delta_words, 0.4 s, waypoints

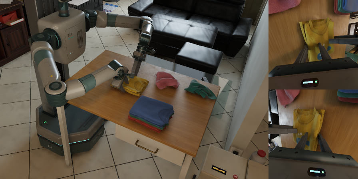R 11 939 1217, 23 84 49, -36 54 -76, 48. L 65 939 1334, -23 84 -49, -36 -54 -76, 48. Base. Camera 1728, 5 62 78, 100 -7 0

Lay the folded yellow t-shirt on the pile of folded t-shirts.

R left 1 down 6 near 3 tipnear 6 tipleft 3 close 4 L right 3 down 7 away 3 tipaway 7 tipright 3 close 4 B500500500
